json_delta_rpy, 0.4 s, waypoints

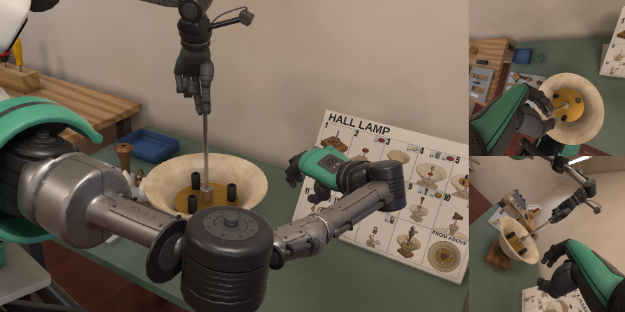R 490 -340 993, 34 47 -81, 0 86 50, 28, tips 15 25 124, 24 68 125, 6 69 125, -10 40 66, -21 39 60. L 491 -68 1075, -23 -35 -91, -51 -75 42, 13, tips 15 -33 124, 24 -61 125, 7 -61 126, -10 -40 66, -21 -39 59. Base. Camera -200 -813 1504, 64 61 -47, 69 -72 1

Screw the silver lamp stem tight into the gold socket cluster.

{"right": {"position": {"x": 0.1, "y": 0.0, "z": -0.1}, "grip": 0.30, "thumb": {"thumb_x": 0.1, "thumb_y": -0.2, "thumb_z": 0.0}, "index": {"index_x": 0.0, "index_y": -0.4, "index_z": 0.0}, "middle": {"middle_x": 0.0, "middle_y": 0.1, "middle_z": 0.0}, "ring": {"ring_x": 0.0, "ring_y": 0.0, "ring_z": -0.1}, "little": {"little_x": 0.2, "little_y": -0.1, "little_z": 0.1}}, "left": {"position": {"x": 1.4, "y": 0.2, "z": -0.5}, "rotation": {"roll": 0.1, "pitch": 0.0, "yaw": -4.1}, "grip": 0.02, "thumb": {"thumb_x": 0.0, "thumb_y": -5.0, "thumb_z": 0.0}, "index": {"index_x": 0.1, "index_y": 7.5, "index_z": 0.7}, "middle": {"middle_x": 0.0, "middle_y": 6.0, "middle_z": 0.0}, "ring": {"ring_x": -0.1, "ring_y": 0.0, "ring_z": -0.2}, "little": {"little_x": 0.3, "little_y": 0.0, "little_z": -0.1}}, "base": {"forward": -0.1, "left": 0.2, "turn_left": 0.0}}
